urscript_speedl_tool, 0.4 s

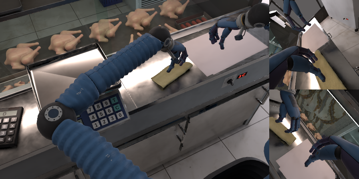R 360 764 867, -6 100 7, -65 -9 75, 30, tips 15 19 145, 23 64 142, 6 64 142, -11 65 137. L 163 839 803, -1 100 0, -76 -1 -65, 55, tips 14 -6 144, 23 -77 142, 6 -76 142, -11 -77 138. Camera 898, -2 78 62, 100 2 0

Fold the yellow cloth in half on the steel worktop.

speedl(in_tool([0.000, 0.000, 0.000, 0.00, 0.00, 0.00]), a=5) # right
rq_move(189) # right
set_thumb([0.000, 0.000, 0.000]) # right
set_index([0.000, 0.000, 0.000]) # right
set_middle([0.000, 0.000, 0.000]) # right
set_ring([0.000, 0.000, 0.000]) # right
speedl(in_tool([0.032, 0.006, 0.063, -0.04, 0.01, 0.04]), a=5) # left
rq_move(134) # left
set_thumb([0.000, 0.000, 0.000]) # left
set_index([0.000, 0.000, 0.000]) # left
set_middle([0.000, 0.000, 0.000]) # left
set_ring([0.000, 0.000, 0.000]) # left
